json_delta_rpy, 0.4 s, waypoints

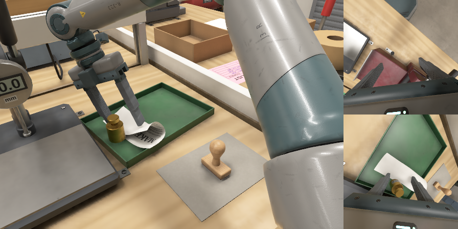R 427 -607 33, -35 6 -93, -92 16 36, 76. L 679 -79 244, 0 0 -100, 0 100 0, 128. Camera 213 -121 409, 16 -81 -57, -98 -17 -3

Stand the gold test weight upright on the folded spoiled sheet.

{"right": {"position": {"x": 1.7, "y": 13.0, "z": 0.4}, "rotation": {"roll": 0.2, "pitch": 1.2, "yaw": -19.3}}, "left": {"position": {"x": -1.3, "y": -0.6, "z": 0.9}}}
